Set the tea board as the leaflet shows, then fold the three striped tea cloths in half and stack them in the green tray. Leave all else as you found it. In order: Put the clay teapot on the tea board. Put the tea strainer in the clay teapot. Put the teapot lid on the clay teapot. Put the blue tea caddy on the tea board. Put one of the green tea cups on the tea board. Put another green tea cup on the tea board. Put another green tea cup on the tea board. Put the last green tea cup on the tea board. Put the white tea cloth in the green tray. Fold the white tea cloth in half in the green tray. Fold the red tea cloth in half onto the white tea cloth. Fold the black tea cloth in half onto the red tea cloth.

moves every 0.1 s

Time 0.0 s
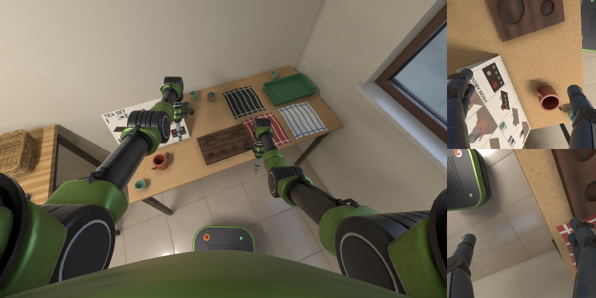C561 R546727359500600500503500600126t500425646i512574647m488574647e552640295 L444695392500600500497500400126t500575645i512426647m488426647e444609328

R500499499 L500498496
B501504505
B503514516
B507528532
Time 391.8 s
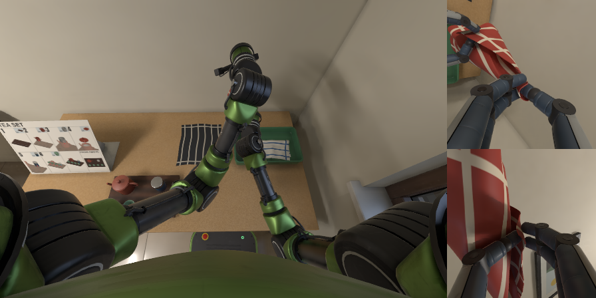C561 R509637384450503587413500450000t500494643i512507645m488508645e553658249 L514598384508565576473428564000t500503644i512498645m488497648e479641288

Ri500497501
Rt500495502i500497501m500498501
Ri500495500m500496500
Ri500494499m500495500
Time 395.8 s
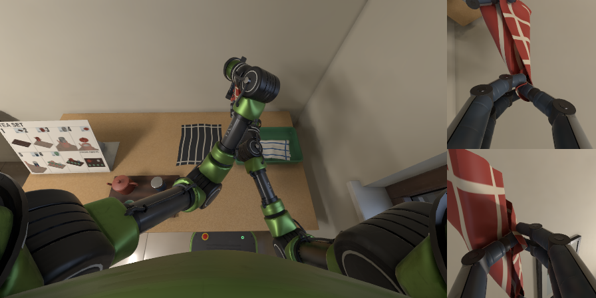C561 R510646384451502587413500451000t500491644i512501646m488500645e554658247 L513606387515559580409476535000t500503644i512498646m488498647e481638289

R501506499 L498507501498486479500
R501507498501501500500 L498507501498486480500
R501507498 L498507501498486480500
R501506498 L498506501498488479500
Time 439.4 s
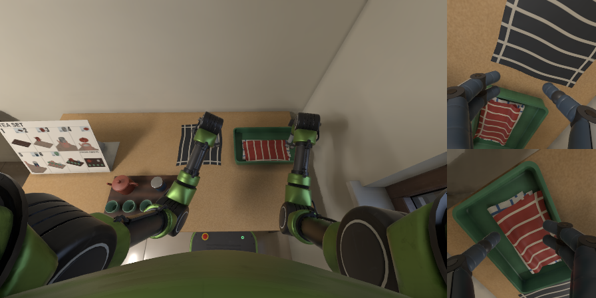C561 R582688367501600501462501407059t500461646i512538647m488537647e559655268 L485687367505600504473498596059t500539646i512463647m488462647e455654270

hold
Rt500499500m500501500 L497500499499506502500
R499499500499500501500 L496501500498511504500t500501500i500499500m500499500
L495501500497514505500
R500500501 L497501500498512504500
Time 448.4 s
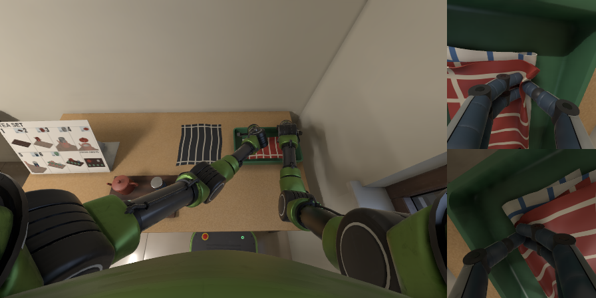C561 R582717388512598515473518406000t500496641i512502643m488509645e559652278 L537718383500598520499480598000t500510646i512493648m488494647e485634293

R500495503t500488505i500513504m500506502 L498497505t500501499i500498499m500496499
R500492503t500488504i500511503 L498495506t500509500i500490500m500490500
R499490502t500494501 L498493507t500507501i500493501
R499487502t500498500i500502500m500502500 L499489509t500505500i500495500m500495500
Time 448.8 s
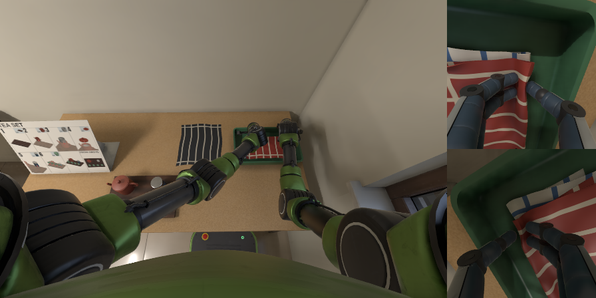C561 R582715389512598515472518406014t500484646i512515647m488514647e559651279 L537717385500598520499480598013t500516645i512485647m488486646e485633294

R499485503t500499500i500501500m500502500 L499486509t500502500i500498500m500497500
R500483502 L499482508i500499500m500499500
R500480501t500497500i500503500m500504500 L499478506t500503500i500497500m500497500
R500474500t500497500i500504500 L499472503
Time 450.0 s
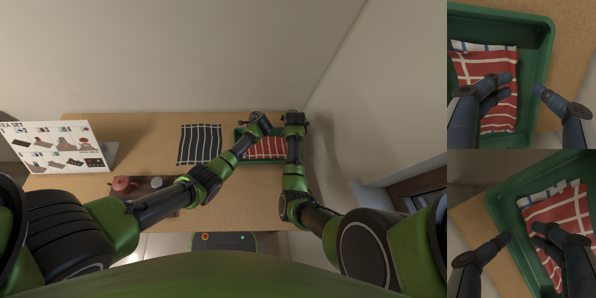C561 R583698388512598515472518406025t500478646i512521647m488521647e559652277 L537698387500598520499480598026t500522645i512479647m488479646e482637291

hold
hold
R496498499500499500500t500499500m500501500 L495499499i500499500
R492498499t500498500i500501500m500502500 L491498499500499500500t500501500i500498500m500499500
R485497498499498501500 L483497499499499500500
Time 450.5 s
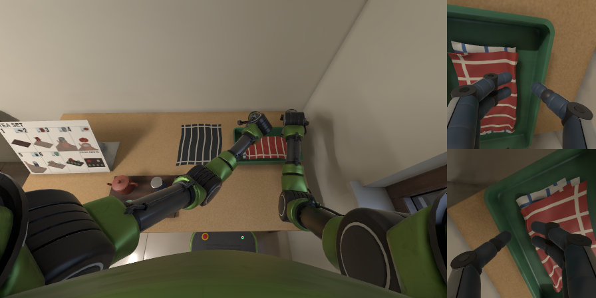C561 R581698388512598515473518405027t500477646i512522647m488522647e559652277 L535698387500598520498480598027t500523645i512478647m488479646e481637291

R478497498498498502500t500497500i500503500m500503500 L477497498498498500500t500503500i500497500m500497500
R470496497498497502500i500502500 L468496497496498499500i500498500
R464495497498497502500t500497500i500503500m500503500 L462494497496498499500t500503500i500497500m500496500
R459493497497496503500 L456494496495497499500
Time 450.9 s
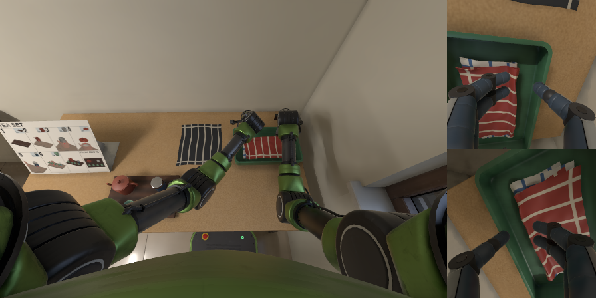C561 R572697388509599513476515404033t500474646i512524647m488525647e557652277 L525697386500599517496483599033t500526646i512475647m488475647e476641289

R455493497497496503500t500497500i500503500m500503500 L453493497495497500500t500503500i500497500m500497500
R453494497497496504500i500503500 L451494497494497500500t500503500
R452495497497496504500t500497500i500503500m500503500 L450495497494497500500t500503500i500497500m500497500
R451497496497495503500 L450497497495497500500
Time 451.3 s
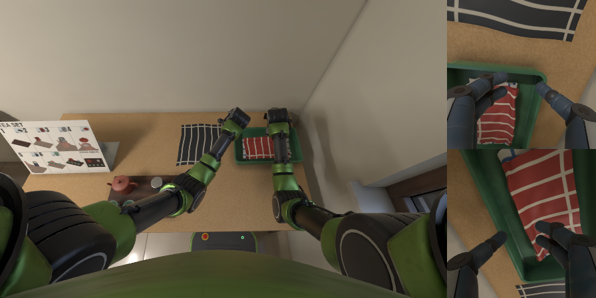C561 R558695387505599510480511403039t500471646i512528647m488527647e554652278 L510695385500599510492490599040t500529646i512472647m488472647e469645287

R451498497497494502500t500498500i500503500m500503500 L449501496496497500500t500502500i500497500m500497500
R451500496497494501500m500502499 L450504497497497500500
R451502497497494501500t500498499m500502499 L449506497t500502500i500498500m500498500
R452504496497494501500 L450508497498498500500t500502500
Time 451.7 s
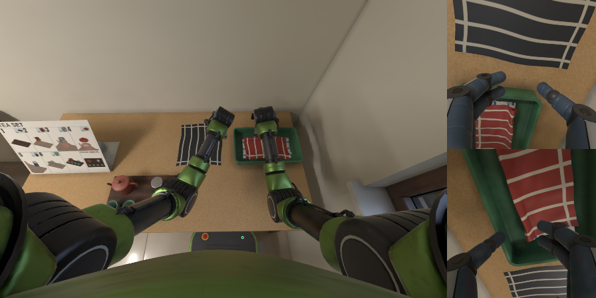C561 R542695386503600507486507401044t500469646i512530647m488530646e550651279 L494696384500600507490493599044t500531646i512470647m488470647e462648284

R452505496498493501500t500498500i500502500m500502500 L450508497498498500500t500502500i500498500m500498500
R452504496498493501500 L450509497498498500500t500502500
R451504497498493501500t500498500i500502499m500502500 L451508497498498500500t500502500i500498500m500498500
R451504497498494501500i500502500m500502500 L451509497498498500500
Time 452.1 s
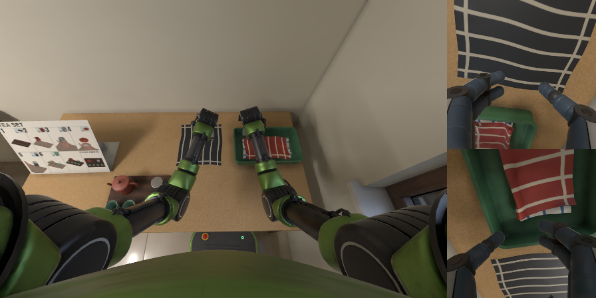C561 R526697385502600505494505400047t500467646i512532647m488532646e546650280 L478699383500600505487495599048t500533646i512468647m488468647e456650280

R452504497498494501500t500498500i500502500m500503500 L451509498498498500500t500502500i500498500m500498500
R452505496498494501500m500502500 L451510497498498500500
R452505496498493501500t500498500i500502500m500502500 L451509497498498500500t500503500i500497500m500498500
R453507496498493501500 L451510497498497500500t500502500m500498500
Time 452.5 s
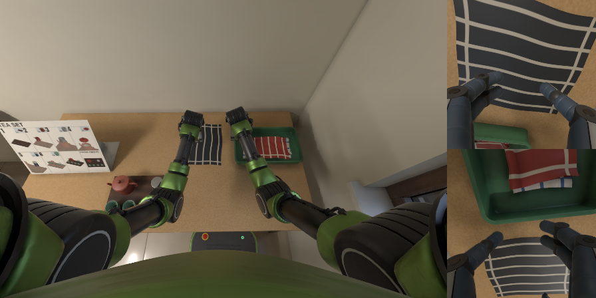C561 R511699384501600502501502400051t500465646i512534647m488534646e541648283 L463703382501600502485498599052t500535646i512466647m488466647e451652278

R454509496498493501500t500498500i500502500m500502500 L453511497m500498500
R457515497498494501500 L457515498498498501500t500501500
R461521497498495501500 L462518498498500501500
R469525498498496501500 L470521499
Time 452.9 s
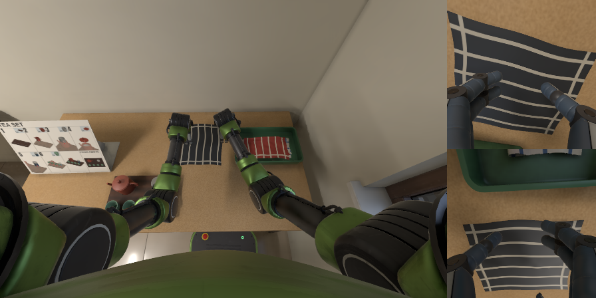C561 R497704383501600500507500400054t500464646i512535647m488535646e536645286 L449708382500600500483500599054t500536645i512465647m488465647e447652278

R476528498 L477521499499501500500
R482527499499498500500 L484520499499501500500
R486525499 L488517499
R489520499500499500500 L491514499
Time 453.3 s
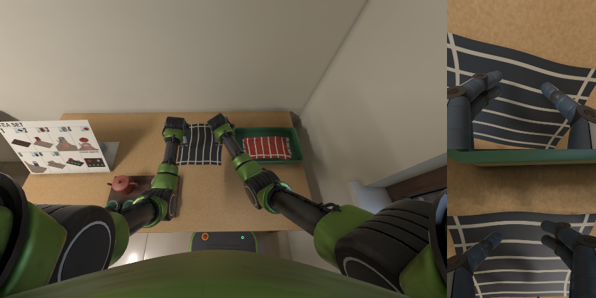C561 R491713383501600498509498400054t500464646i512535647m488535646e532643290 L443715381500600498484502599054t500536645i512465647m488465647e445652278

R492517499500499501500 L493512499499501500500
R494513499 L495509499
R496509499 L496506499
L498503499
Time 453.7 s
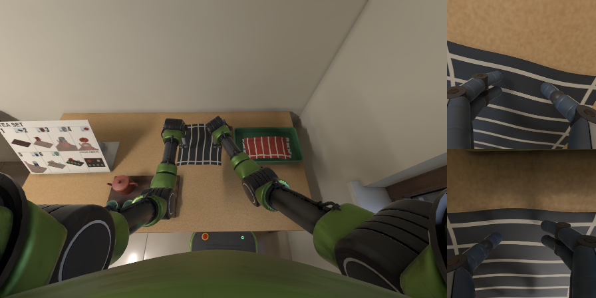C561 R489718383500600498510498401054t500464646i512535647m488535646e530641291 L441718381501600497485503599054t500536645i512465647m488465647e445652279

hold
R500500499
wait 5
R502499499 L502499499
hold
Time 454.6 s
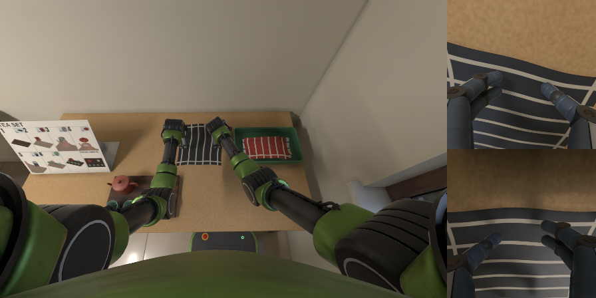C561 R488718383500600498510498401054t500464646i512535647m488535646e530641292 L441718381500600497485503599054t500536645i512465647m488465647e445652279

R502499499
hold
hold
R501503499 L500503499
R501507499 L500507499
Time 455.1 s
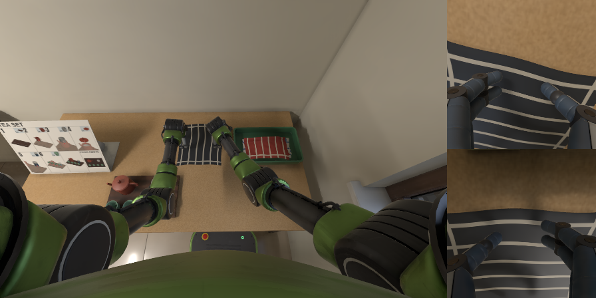C561 R489718383500600498510498401054t500464646i512535647m488535646e530641292 L441718381500600497485503599054t500536645i512465647m488465647e445652279

R501509499 L500509499
R501508499 L501508500
R500506499 L501506500
R500504499500500500500t500503500i500498500m500497500 L501504499i500501500
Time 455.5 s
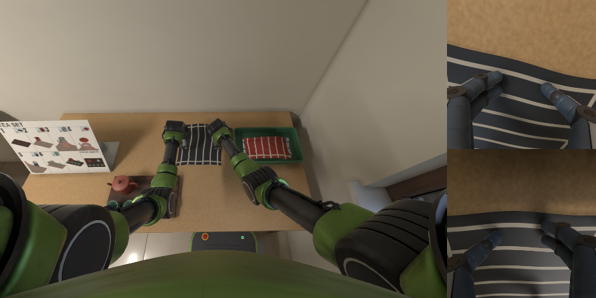C561 R489721383500600498510498401054t500464646i512535647m488535646e530640292 L441721381500600497485503599054t500536645i512465647m488465647e445651280

R500502498t500506499i500495499m500496500 L501502498t500494499i500505499m500504499
R501501496t500503500i500497500m500497500 L501501496t500497500i500504500m500503500
R501501494t500508498i500494499m500495499 L501501495t500495500i500504500m500505500
R501501494499500500500t500520495i500485497m500485497 L501500494t500489498i500508499m500508499
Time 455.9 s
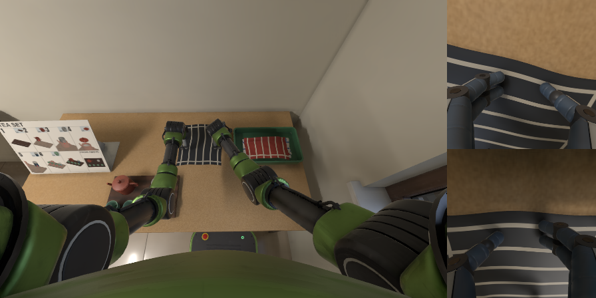C561 R489722382500600498510498401047t500467645i512531646m488531646e530640292 L441722381500600498485502599049t500535645i512469647m488468646e445652279

R501501494t500531489i500477494m500477494 L501501494t500476493i500517495m500517496
R501500495t500529489i500476493m500477493 L501500494t500467487i500525492m500524493
R501499495t500518493i500482495m500483495 L501499495499500500500t500473489i500523493m500522493
R501498495t500484509i500509505m500509505 L501499495t500485495i500515496m500515496
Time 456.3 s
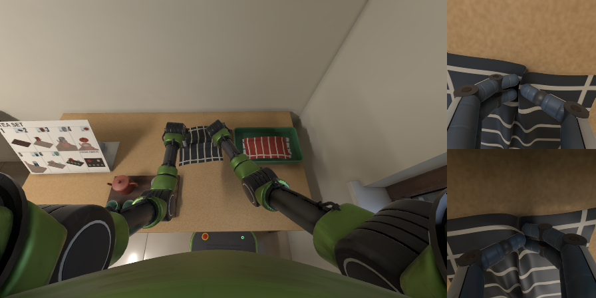C561 R489722381500600497510497401000t500497635i512509641m488509640e530641291 L442722380500600497485503599000t500505636i512490641m488490641e445652278

R501498495499500500500t500476512i500515507m500515507 L501499495t500496502i500508500m500507500
R501499495t500477510i500515506m500515506 L501499495t500500503i500504501m500503501
Rt500490503i500507502m500506502 Lt500503504i500502501m500501502
Rt500493501i500502500m500501500 L501499498t500504504i500500501m500499502
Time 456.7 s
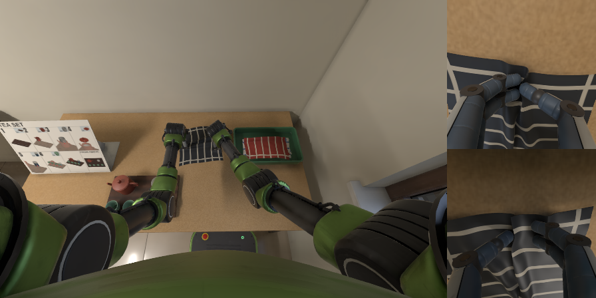C561 R489721380500600497510497401026t500479646i512522647m488523647e530642290 L442722378500600497485503599000t500507640i512492643m488491643e445652277

Lt500504503m500498502
Rt500494501i500499499m500499499 Li500498502
Lt500503502m500498502
Ri500499500 Li500498501m500497501
Rt500493502 Lt500502501i500499501m500498501
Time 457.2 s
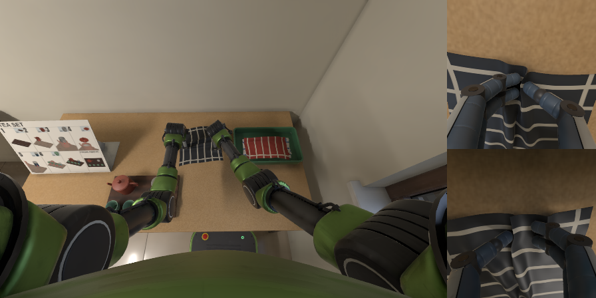C561 R489722379500600497510497401026t500479645i512522647m488522646e530642290 L442722378500600497485503599005t500511644i512490645m488489645e445652277

hold
Rt500493502
R501499500 L500499499t500502501i500498501m500498501
R501496500t500492502 L500496499t500504501i500496501m500496501
R501493501 L501494498t500507501i500493501m500493501
R501491502 L501492497t500505501i500495500m500495501
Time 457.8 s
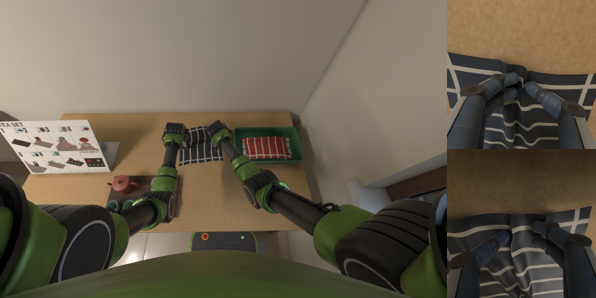C561 R489721379500600496510496401032t500473647i512521647m488522646e530642290 L442721378500600497485503599012t500515645i512486647m488486646e445653277

R501490504t500501500 L501491496t500506500i500494500m500494500
R500491506t500505499 L501491494m500496500
R500494505t500506499
Rt500504499 Lt500501500i500498500
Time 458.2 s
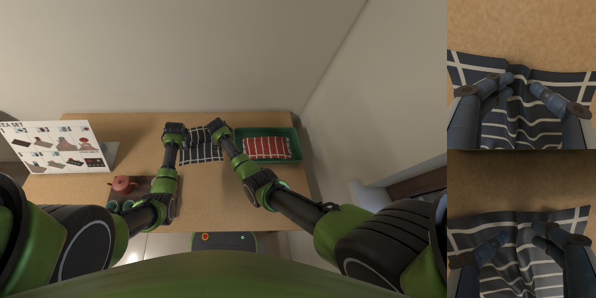C561 R489718381500600496510496401029t500475646i512521647m488522646e530641291 L442719377500600497485503599023t500521645i512481647m488481646e445653275

hold
L501499499
hold
hold
L501500502498500500500t500503500i500497500m500497500
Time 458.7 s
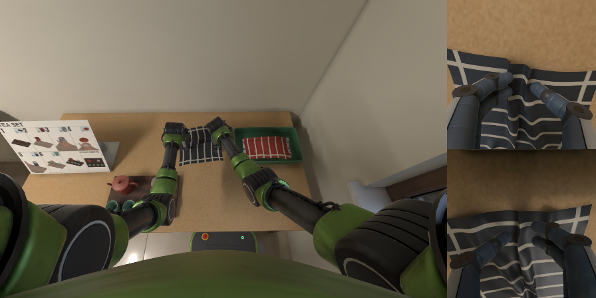C561 R489718381500600496510496401027t500477646i512521647m488522646e530641291 L442718377500600497485503599024t500521645i512480647m488480646e445653275

L501501505496500500500
L501502507494500500500
L501502507494500500500
L501504508
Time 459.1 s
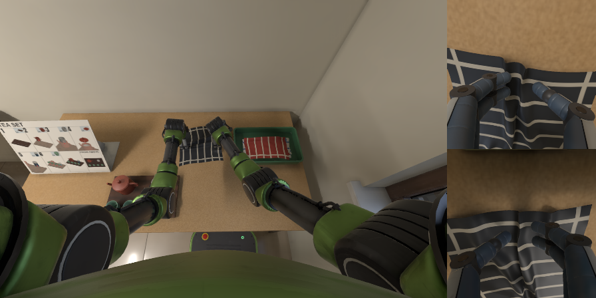C561 R489718381500600496510496401027t500477646i512521647m488522646e530641291 L442719379501600491485509598030t500524645i512477647m488477646e445651280

L501505507
L501506505
L501504503
L500502504
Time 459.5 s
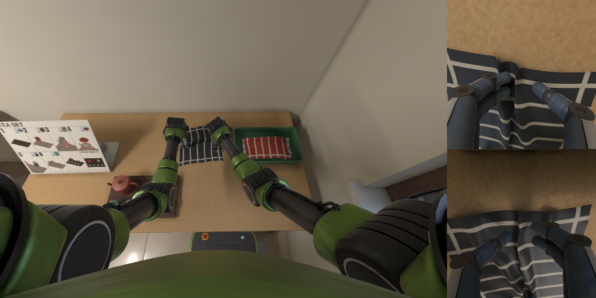C561 R489718381500600496510496401027t500477646i512521647m488522646e530641291 L442721381501599490485510598029t500524645i512477647m488477646e445650283

L500501504
L500501507t500501501
L499500509
L499500510t500504502
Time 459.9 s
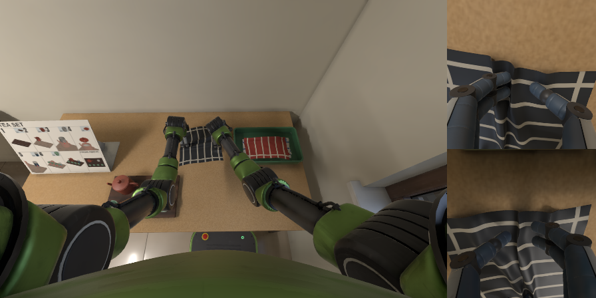C561 R489718382500600496510496401027t500477646i512521647m488522646e530641292 L442721383501599490485510598026t500520644i512477647m488477646e445649286

L499500511
L499500510t500506502
L499500510t500507502
L499500510t500508502
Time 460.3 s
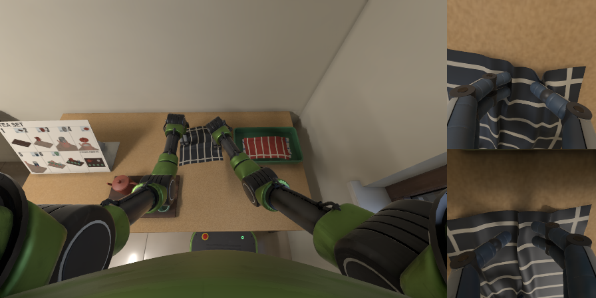C561 R489718382500600496510496401027t500477646i512521647m488522646e530641292 L442721387501599490485510598027t500521645i512477647m488477646e444647290

L499501510t500508501
L499501510
L499500509t500509501
L500499505
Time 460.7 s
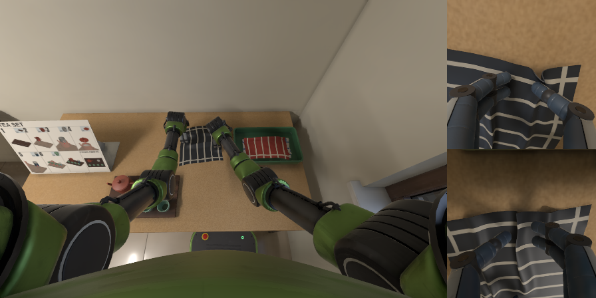C561 R489718382500600496510496401027t500477646i512521647m488522646e530641292 L441721390501599490485510598030t500524645i512477647m488477646e444645293

L500496502t500508502
L501492498502500500500
L501489496503500500500
L501490495t500499500
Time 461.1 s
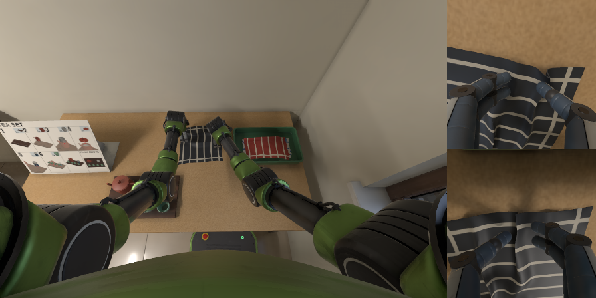C561 R489718381500600496510496401027t500477646i512521647m488522646e530641291 L441719389501600492485508599036t500530647i512477647m488477646e444646292

L500493496502500501500t500495499
Lt500494499
hold
hold
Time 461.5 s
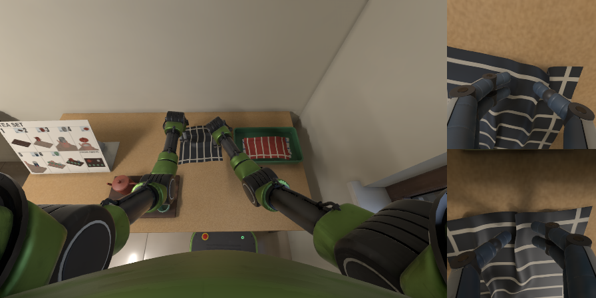C561 R489718381500600496510496401027t500477646i512521647m488522646e530641291 L441718389500600493485507599031t500525646i512477647m488477646e445647290

hold
R502500505498500500500t500498500i500503500m500503501 L502500487501500500500t500508500i500492500m500491500
R503501509496500500500 L503501477t500509500i500490500m500490500
R503503510495500500500m500502500 L503505476
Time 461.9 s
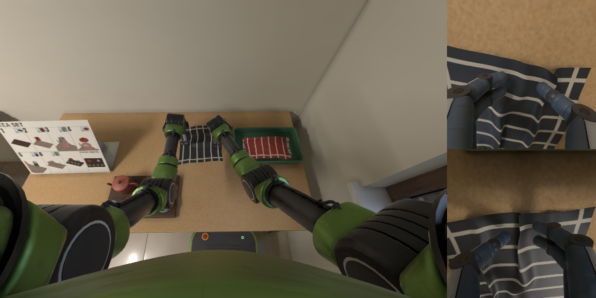C561 R489719383500600494510494401031t500475646i512524647m488524647e529639293 L442719385500600494485506599045t500531646i512470647m488470647e445648287

R502506505 L502507485
R501507502 L501508494
R501507500 L500507498
L500504499
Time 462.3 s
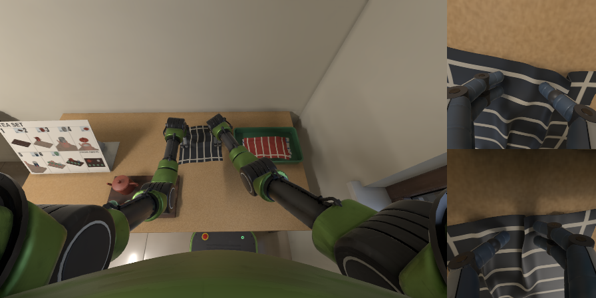C561 R489721384500600491510491401032t500475646i512524647m488524646e528636298 L442721383500600494485506599049t500533646i512467647m488467646e445650283

R501502498t500501500i500499500 L500502499t500499500
Rm500499500 L501502498t500496499i500503499m500503499
Rm500501500 L501502497t500497500i500503500m500503500
R501502497t500504499i500497499m500497500 L501502496t500494499i500504500m500504500
